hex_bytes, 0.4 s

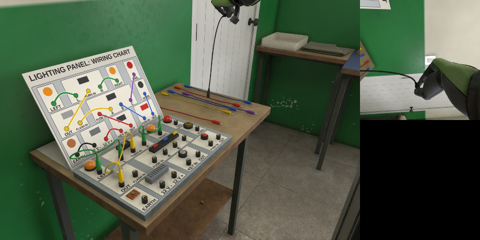R 166 129 1070, 31 55 78, -79 -31 53, 1, tips 16 35 124, 16 58 126, 6 45 62, -10 43 55. Camera 1332, 0 47 88, 100 -1 0

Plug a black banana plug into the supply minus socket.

800800800800800800FFF800800800800800800800800800800800800
